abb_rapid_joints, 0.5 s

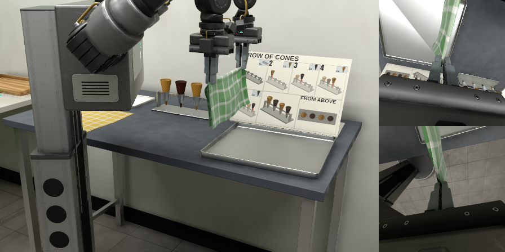R joints 130 18 -98 135 -65 30 148, 345 -110 1130, 0 0 -100, 89 -46 0, 3. L joints 128 16 -109 112 -68 31 69, 455 105 1130, 0 0 -100, -89 46 0, 7. Torso joints 755. Base. Camera 280 -1214 1369, 1 95 -32, 100 -1 0
T_ROB_R: MoveAbsJ [130.2,17.9,-97.9,135.0,-64.8,29.9,148.2], vmax, fine, tool0;
T_ROB_R: g_MoveTo 2.8;
T_ROB_L: MoveAbsJ [127.9,15.7,-108.9,112.1,-68.3,31.0,68.9], vmax, fine, tool0;
T_ROB_L: g_MoveTo 7.2;
Set_torso [755.4];
Set_base [0.0,0.0,0.0];

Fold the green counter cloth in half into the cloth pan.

T_ROB_R: MoveAbsJ [130.2,17.7,-97.9,134.9,-64.8,30.0,148.4], vmax, fine, tool0;
T_ROB_R: g_MoveTo 2.0;
T_ROB_L: MoveAbsJ [128.0,16.0,-108.8,112.4,-68.5,31.1,69.4], vmax, fine, tool0;
T_ROB_L: g_MoveTo 8.0;
Set_base [0.1,0.0,0.1];
